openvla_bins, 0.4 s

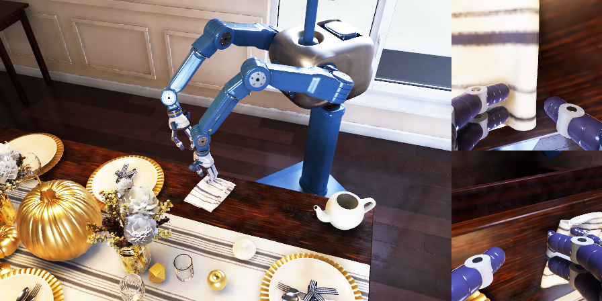R -167 -18 1656, 28 88 39, 86 -5 -50, 38, tips 0 -28 145, 12 27 146, -12 27 146. L -87 113 1644, 5 72 69, -78 -40 48, 31, tips 0 25 146, 12 -24 147, -12 -24 147. Camera 1220, -2 -73 -68

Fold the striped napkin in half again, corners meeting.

128 128 128 128 128 128 77 128 128 128 128 128 128 128 128 128 128 128 128 128 128 128 34 128 124 128 128 133 128 128 132 128
